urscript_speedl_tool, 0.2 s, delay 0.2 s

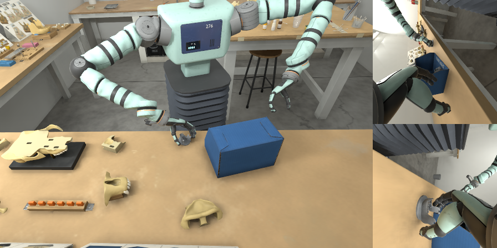R -31 631 600, 38 75 -54, 82 -1 57, 55, tips 13 5 104, 18 73 105, 4 74 105. L 367 552 685, 13 77 -63, 97 5 25, 57, tips 13 -4 105, 18 -74 106, 3 -74 105. Base. Camera 655, -3 67 74, 100 4 0

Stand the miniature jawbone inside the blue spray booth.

speedl(in_tool([0.000, 0.003, 0.003, 0.00, 0.00, 0.00]), a=5) # right
rq_move(79) # right
set_thumb([0.000, 0.000, 0.000]) # right
set_index([0.000, 0.000, 0.000]) # right
set_middle([0.000, 0.000, 0.000]) # right
speedl(in_tool([0.000, 0.000, 0.000, 0.00, 0.00, 0.00]), a=5) # left
rq_move(73) # left
set_thumb([0.000, 0.000, 0.000]) # left
set_index([0.000, 0.000, 0.000]) # left
set_middle([0.000, 0.000, 0.000]) # left
set_base([0.000, 0.000, 0.00])
